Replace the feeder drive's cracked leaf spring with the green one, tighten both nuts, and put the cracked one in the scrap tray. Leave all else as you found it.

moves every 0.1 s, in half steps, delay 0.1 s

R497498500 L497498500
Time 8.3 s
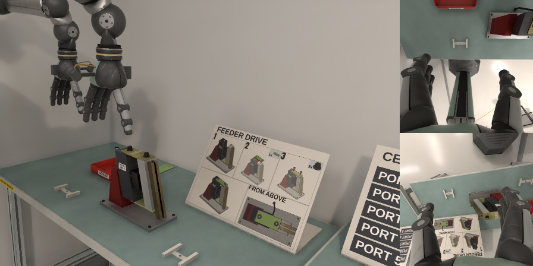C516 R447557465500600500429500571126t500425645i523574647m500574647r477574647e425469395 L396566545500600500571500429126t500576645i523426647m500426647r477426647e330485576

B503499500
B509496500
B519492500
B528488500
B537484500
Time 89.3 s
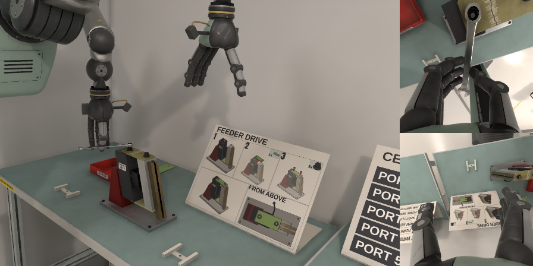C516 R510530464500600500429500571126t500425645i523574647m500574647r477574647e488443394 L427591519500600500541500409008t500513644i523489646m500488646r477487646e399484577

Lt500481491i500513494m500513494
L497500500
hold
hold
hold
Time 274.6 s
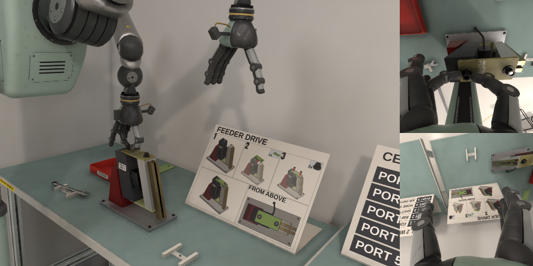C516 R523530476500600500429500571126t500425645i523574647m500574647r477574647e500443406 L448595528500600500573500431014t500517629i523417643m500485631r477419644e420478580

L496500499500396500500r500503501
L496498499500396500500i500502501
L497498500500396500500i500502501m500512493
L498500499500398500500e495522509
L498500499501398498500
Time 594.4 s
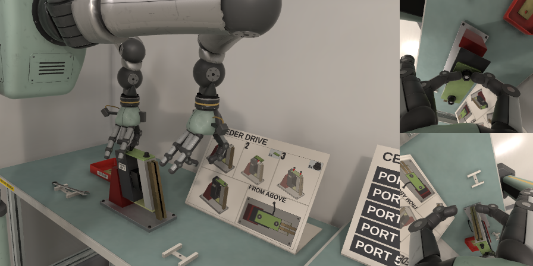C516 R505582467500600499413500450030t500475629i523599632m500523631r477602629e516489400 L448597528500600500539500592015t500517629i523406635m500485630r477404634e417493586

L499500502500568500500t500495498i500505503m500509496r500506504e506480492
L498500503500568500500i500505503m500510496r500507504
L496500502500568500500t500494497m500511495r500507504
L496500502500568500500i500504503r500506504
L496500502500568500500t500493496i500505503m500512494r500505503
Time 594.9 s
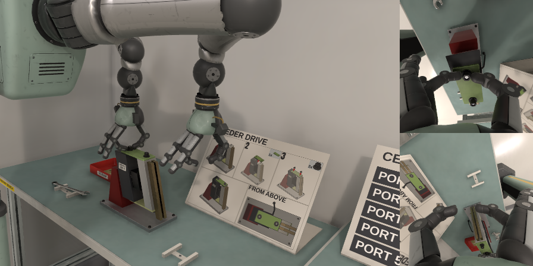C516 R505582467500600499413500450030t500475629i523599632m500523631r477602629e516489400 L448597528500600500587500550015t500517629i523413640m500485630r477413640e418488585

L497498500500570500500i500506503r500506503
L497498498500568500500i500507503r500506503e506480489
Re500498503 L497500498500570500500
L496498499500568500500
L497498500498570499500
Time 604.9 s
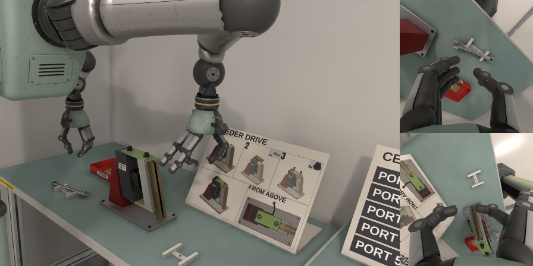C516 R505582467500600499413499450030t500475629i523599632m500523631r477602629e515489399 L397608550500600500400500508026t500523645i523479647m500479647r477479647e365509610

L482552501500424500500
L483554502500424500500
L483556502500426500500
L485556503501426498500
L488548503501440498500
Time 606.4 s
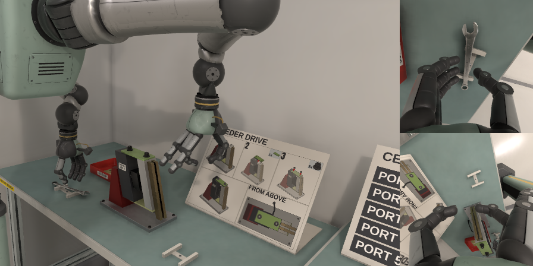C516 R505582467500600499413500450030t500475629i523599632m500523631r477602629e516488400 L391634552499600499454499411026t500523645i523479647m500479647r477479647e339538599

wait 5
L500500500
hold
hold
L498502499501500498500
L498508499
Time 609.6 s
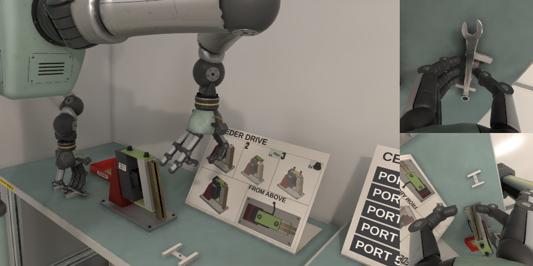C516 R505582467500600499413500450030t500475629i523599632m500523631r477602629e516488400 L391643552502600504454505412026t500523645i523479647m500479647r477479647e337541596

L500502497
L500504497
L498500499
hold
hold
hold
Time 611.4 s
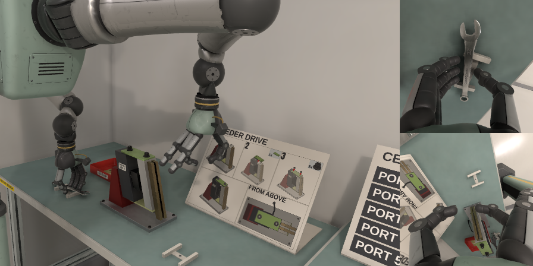C516 R505582467500600499413500450030t500475629i523599632m500523631r477602629e516488400 L391643551502600504454505412026t500523645i523479647m500479647r477479647e337541596

Lm500505500r500506499
Lt500495500i500506500m500505500r500507499
Lt500495500i500506500m500505500r500506500
Lt500501500i500506500m500505500r500505500
Lt500501500i500506500m500506500r500505500
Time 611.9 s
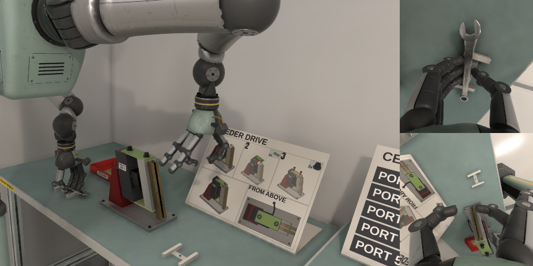C516 R505582467500600499413500450030t500475629i523599632m500523631r477602629e516488400 L391643551502600504454505412015t500518645i523487647m500486647r477487647e337541596

Li500501500m500506500r500506500
Li500500499m500506500r500501500
Lt500499499i500502499m500503499r500501499
Lt500491497i500506498m500503498r500503498
Lt500485494i500509497m500506497r500507497
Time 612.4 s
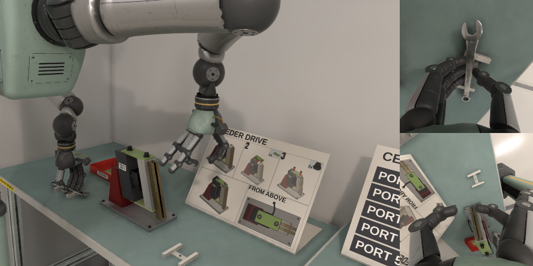C516 R505582467500600499413500450030t500475629i523599632m500523631r477602629e516488400 L391643551502600504454505412011t500520645i523490647m500491647r477491647e337541596

Lt500480492i500510496m500508496r500510496
Lm500509496
hold
hold
hold
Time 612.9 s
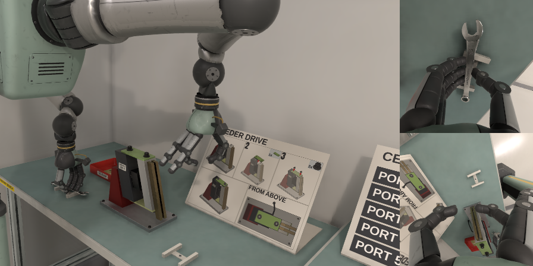C516 R505582467500600499413500450030t500475629i523599632m500523631r477602629e516488400 L391643551502600504454505412008t500518645i523492646m500492646r477492646e337542596

hold
Lt500491497i500505498m500504498r500505498
Lt500499500i500501500m500501500r500501500
Lt500501500i500499500m500499500r500499500
hold
Lt500500499i500499500m500499500r500499500
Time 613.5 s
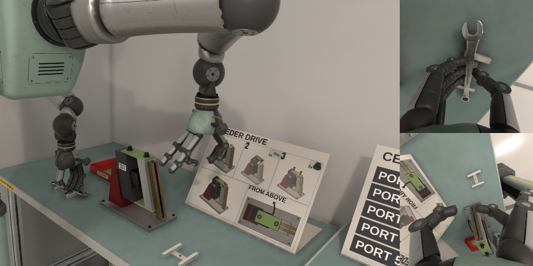C516 R505582467500600499413500450030t500475629i523599632m500523631r477602629e516488400 L391643551502600504454505412011t500519645i523491647m500491647r477491647e337541596

Lt500501500i500499500m500499500r500499500
Lt500503500i500496500m500496500r500496500
Lt500504500
Lt500503500
Lt500501500i500495500m500495500r500495500
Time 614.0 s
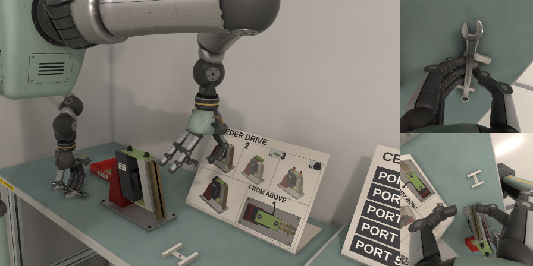C516 R505582467500600499413500450030t500475629i523599632m500523631r477602629e516488400 L391643551502600504454505412016t500522645i523488647m500488647r477488647e337541596

Lt500499500i500495500m500495500r500495500
Lt500498500
Lt500497500
Lt500497500
hold
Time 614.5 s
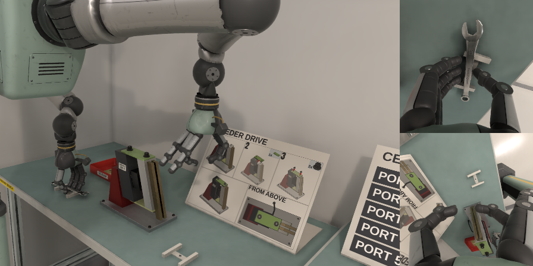C516 R505582467500600499413500450030t500475629i523599632m500523631r477602629e516488400 L391643551502600504454505412021t500521645i523482647m500482647r477482647e337541596

L498498499
L498496499
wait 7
Lt500496500i500504500m500504500r500504500
Lt500495500i500506500m500506500r500505500
Lt500495500r500505500
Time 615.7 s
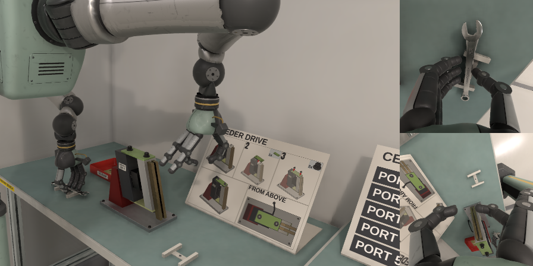C516 R505582467500600499413500450030t500475629i523599632m500523631r477602629e516488400 L391642551502600504454505412019t500520645i523483647m500483647r477483647e337541596

Lt500495500i500506500m500506500r500505500
Lt500499500i500506500m500506500r500503500
Li500503500m500501500r500500499
L497500498t500492497i500503498m500504498r500504498
Lt500485493i500505496m500506496r500507497
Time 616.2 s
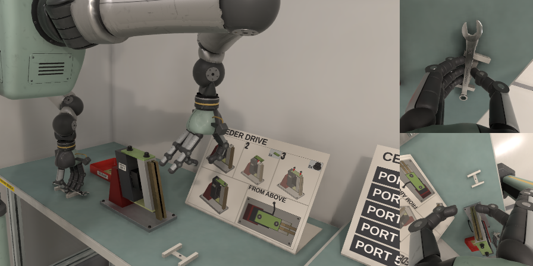C516 R505582467500600499413500450030t500475629i523599632m500523631r477602629e516488400 L391642551502600504454505412011t500517646i523489648m500489648r477487647e337541596

Lt500480491i500508496m500510496r500510497
hold
Li500509497
Li500510496m500510496
Lt500483492r500509496
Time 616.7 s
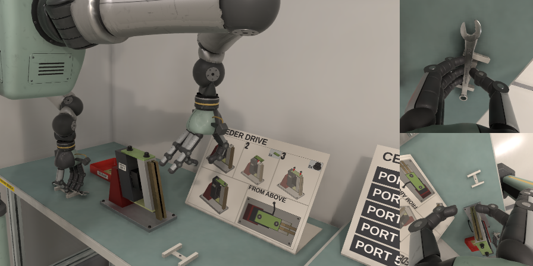C516 R505582467500600499413500450030t500475629i523599632m500523631r477602629e516488400 L391642551502600504454505412008t500514645i523488647m500488647r477488647e337541596

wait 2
L498494499
L498488499500502500500
L499480502500504500500
L499472502500506500500
L499466504500512500500
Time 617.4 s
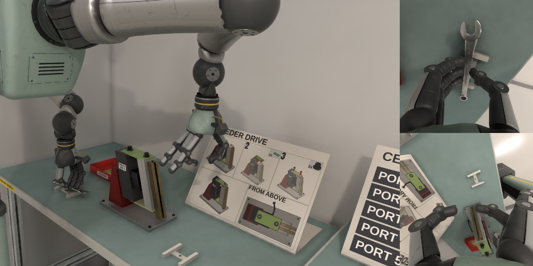C516 R505582467500600499413500450030t500475629i523599632m500523631r477602629e516488400 L391640551502600504452505412008t500514645i523489646m500489647r477488646e337541597

L502464507500518500500
L504464508500520500500
L507466508500522500500
L510470510502522501500
L510472510499522502500
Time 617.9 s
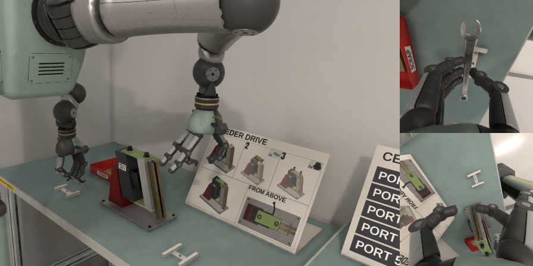C516 R505582467500600499413500450030t500475629i523599632m500523631r477602629e516488400 L392631553503600504439505421008t500514645i523489646m500489647r477488646e338537599

L511472511500522500500
L509472512500522500500
L509470512500524500500
L512470514500522500500e518470516
L513468513500522500500e527462521
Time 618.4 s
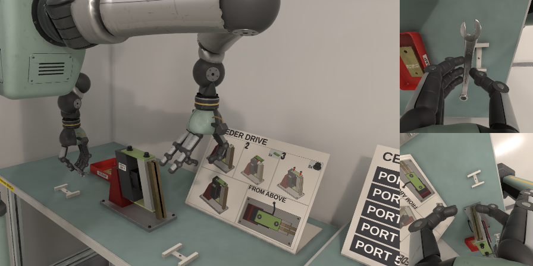C516 R505582467500600499413500450030t500475629i523599632m500523631r477602629e516488400 L395623556504600503423505436008t500514645i523489646m500489647r477488646e340532602

L517464513500522500500e530460520
L520460510502520501500e534458519
L523456510500520500500e537454518
L524456511500520500500e535452517
L524456511500520500500e533452516
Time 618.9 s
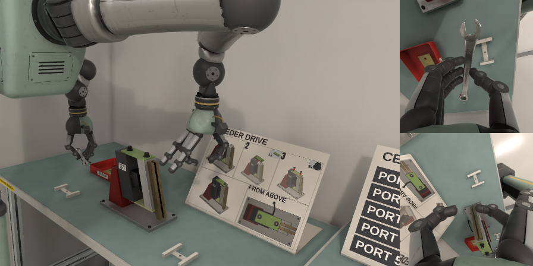C516 R505582467500600499413500450030t500475629i523599632m500523631r477602629e516488400 L401613560504600502412505453008t500514645i523489646m500489647r477488646e348521607

L528452509500522500500e537448514
L528456506499522502500e538450509
L532456505500522500500e539446508
L532460505500520500500e539446505
L533468503500520500500e542450502
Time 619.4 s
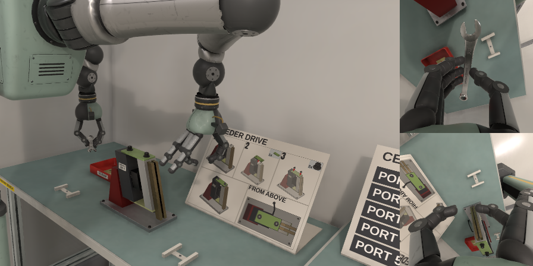C516 R505582467500600499413500450030t500475629i523599632m500523631r477602629e515489399 L409601562505600502404505471008t500514645i523489646m500489647r477488646e357507610

Re502494504 L534474501500518500500e541454499
L537474498500516500500e542456498
L540474498500516500500
L540476498500516500500
L544474499500516500500
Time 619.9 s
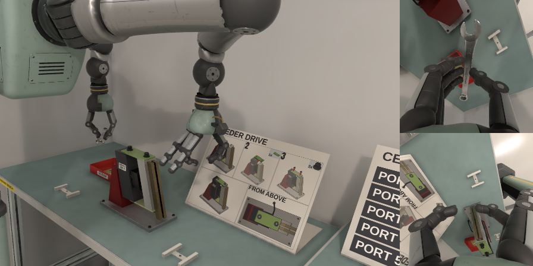C516 R505582467500600499413499450030t500475629i523599632m500523631r477602629e516488400 L419594563504600501401504488008t500514645i523489646m500489647r477488646e368496610

L548476494500516500500e547468488
L550480488500514500500e552458485
Re502500504 L553482488500514500500
L551486486500516500500
L549492485500516497500
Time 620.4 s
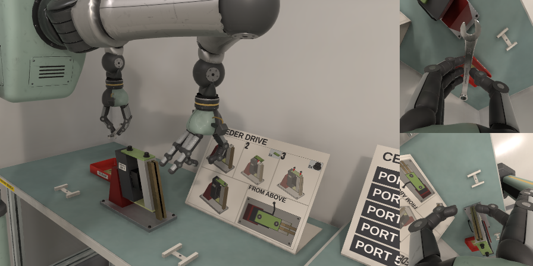C516 R505582467500600499413500450030t500475629i523599632m500523631r477602629e515489399 L432589561504600500400504502008t500514645i523489646m500489647r477488646e381488607

L541498483498514499500
L542498482500514500500
L543502480501514498500
L543506478501512498500
L538506477498512499500
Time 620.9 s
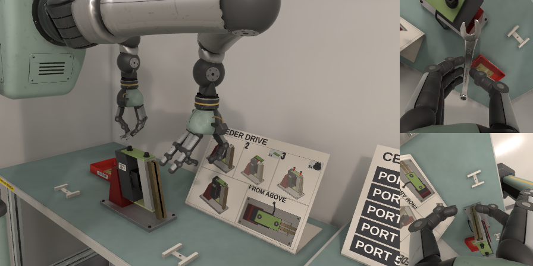C516 R505582467500600499413500450030t500475629i523599632m500523631r477602629e516488399 L446588556504600500401504517008t500514645i523489646m500489647r477488646e393487602

L526510480498510499500m500511495r500508497
L513512487500506500500
L505512491
L501508493501502498500
hold
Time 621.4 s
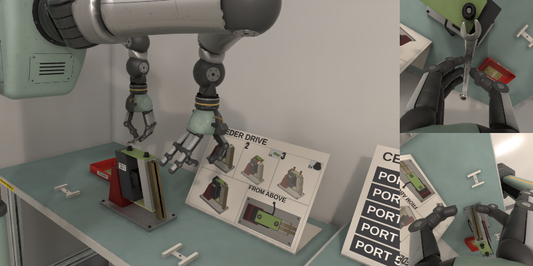C516 R505582467500600499413500450030t500475629i523599632m500523631r477602629e516488399 L453591552504600499403504524008t500514645i523489646m500489647r477488646e401490598

hold
hold
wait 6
L494498501
hold
hold
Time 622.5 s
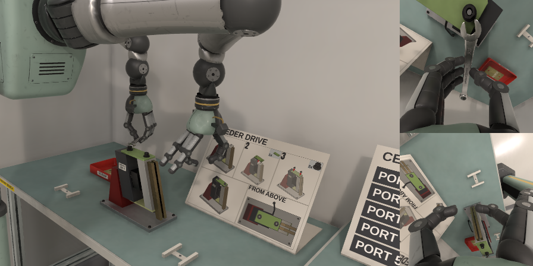C516 R505582467500600499413500450030t500475629i523599632m500523631r477602629e516488399 L453592551505600499403505524008t500514645i523489646m500489647r477488646e401490598

hold
L496500499
L494502498
L495504496
L495502496
L497500498
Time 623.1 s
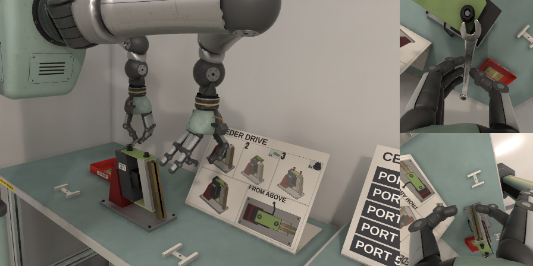C516 R505582467500600499413500450030t500475629i523599632m500523631r477602629e516488399 L452593551505600499403505524008t500514645i523489646m500489647r477488646e401491598

hold
hold
hold
hold
hold
hold
hold
L500498500
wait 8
L497496498
L496498495
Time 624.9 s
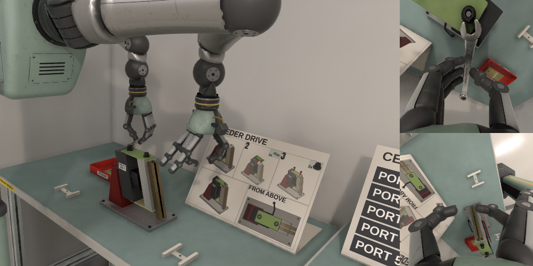C516 R505582467500600499413500450030t500475629i523599632m500523631r477602629e516488399 L453593551505600499403505524008t500514645i523489646m500489647r477488646e401491598

L498498493
L498500493e506496495
L498498493
L497498490
L496498492
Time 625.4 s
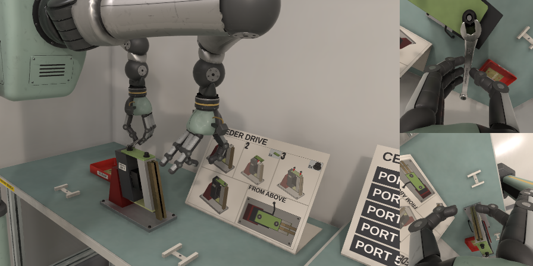C516 R505582467500600499413500450030t500475629i523599632m500523631r477602629e515489399 L453593549505600499403505524008t500514645i523489646m500489647r477488646e403491597

L496500492
L498498493
L498498493
L496496492
L496496492
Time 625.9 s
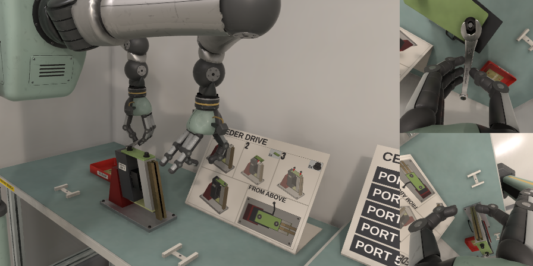C516 R505582467500600499413500450030t500475629i523599632m500523631r477602629e515489399 L453593547505600500403505524008t500514645i523489646m500489647r477488646e404491596

hold
hold
hold
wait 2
L498500499499502502500
L502498497499508502500
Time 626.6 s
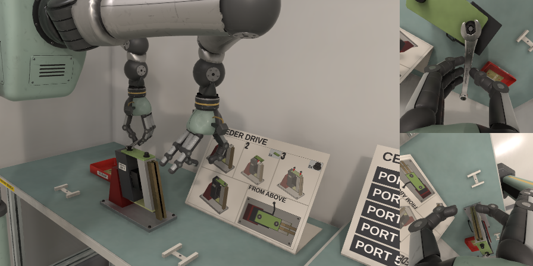C516 R505582467500600499413500450030t500475629i523599632m500523631r477602629e515489399 L453592546505600499403505525008t500514645i523489646m500489647r477488646e404491596

L505498496500512500500
L505498496501514498500
L504500495500514500500
L506500495498514499500
L506500495498514499500
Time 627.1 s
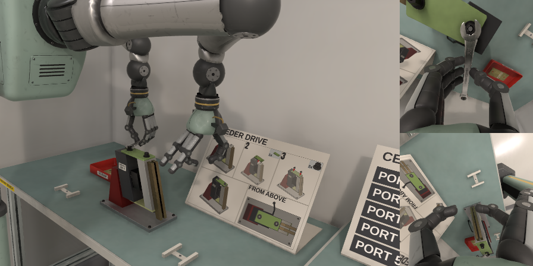C516 R505582467500600499413500450030t500475629i523599632m500523631r477602629e515489399 L455593546504600499407504535008t500514645i523489646m500489647r477488646e406490595

L505498494500514500500
L505498494500514500500
L505498494500514500500
L505498494500514500500
L505500494500514500500
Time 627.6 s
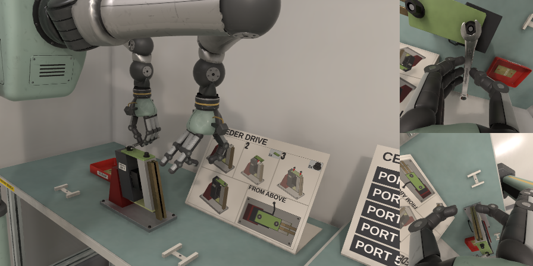C516 R505582467500600499413500450030t500475629i523599632m500523631r477602629e515489399 L457593545504600498412504547008t500514645i523489646m500489646r477488646e407490594

L505500494500514500500
L504498495500514500500
L502496494501512498500
L500498497e505494496
hold
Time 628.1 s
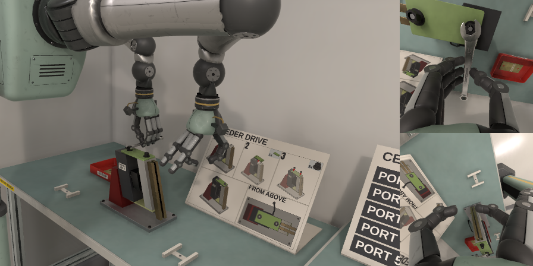C516 R505582467500600499413500450030t500475629i523599632m500523631r477602629e515489399 L459593543504600498418505557008t500515645i523489646m500489646r477488646e409490593

hold
hold
hold
hold
L500498497500506500500
L504496495500512500500
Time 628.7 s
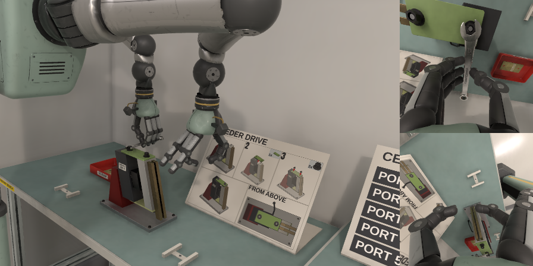C516 R505582467500600499413500450030t500475629i523599632m500523631r477602629e516488400 L459593543504600498419505558008t500514645i523489646m500489646r477488646e409489593

L505498494500514500500
L503498492500514500500
L503500492500514500500
L503500492500514500500
L503498492500514500500
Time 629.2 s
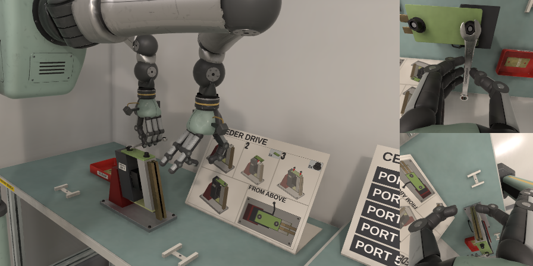C516 R505582467500600499413500450030t500475629i523599632m500523631r477602629e516488399 L461593542503600497427504568008t500515645i523489646m500489646r477489646e411489591

L503498492498514499500
L503498492498514499500
L502498491500514500500
L502498491500514500500
L502500491500514500500
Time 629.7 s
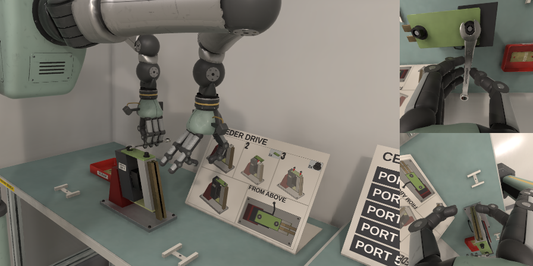C516 R505582467500600499413500450030t500475629i523599632m500523631r477602629e516488399 L462593540503600496436505577008t500515645i523489646m500489646r477489646e412488590

hold
hold
hold
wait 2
L498498496500504500500
L498496493500508500500
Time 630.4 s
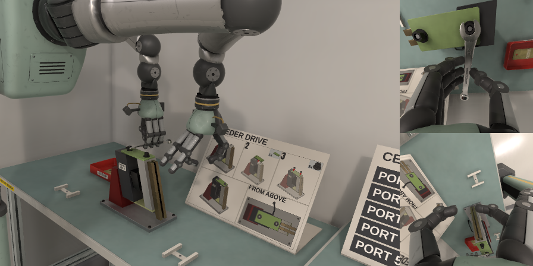C516 R505582467500600499413500450030t500475629i523599632m500523631r477602629e516488399 L463593540503600496440505580008t500515645i523489646m500489646r477489646e413488589

L500494490501512498500
L500496490501512498500e507492491
Re500500503 L500498490500512500500
L500496490500512500500
L500496490500512500500
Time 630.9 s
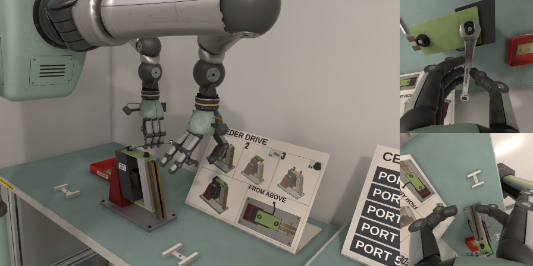C516 R506582467500600499413500450030t500475629i523599632m500523631r477602629e515489399 L464593538503600496448504585008t500515645i523489646m500489646r477489646e415487587

L499498492500512500500
L499496492498512499500
L500498490498512499500
L500498490500512500500
L499498492500512500500
